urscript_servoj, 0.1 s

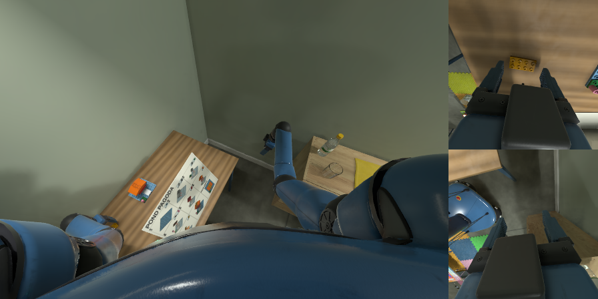R joints 19 23 69 11 -88 -73, 572 -340 935, 12 16 -98, 81 -59 0, 78. L joints 66 21 48 0 -69 -19, 263 625 807, 0 0 -100, 73 -69 0, 78. Torso joints 838. Base. Camera 98 -10 1750, 52 -7 -85, -14 -99 0
servoj([0.3329, 0.3934, 1.2075, 0.1954, -1.5371, -1.2693]) # right
rq_move(45) # right
servoj([1.1489, 0.3705, 0.8374, -0.0032, -1.2102, -0.3353]) # left
rq_move(43) # left
set_torso([0.838])
set_base([0.000, 0.000, 0.0000])

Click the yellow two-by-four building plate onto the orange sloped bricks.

servoj([1.1521, 0.3904, 0.7629, -0.0033, -1.1563, -0.3385]) # left
set_base([0.000, 0.000, -0.0001])
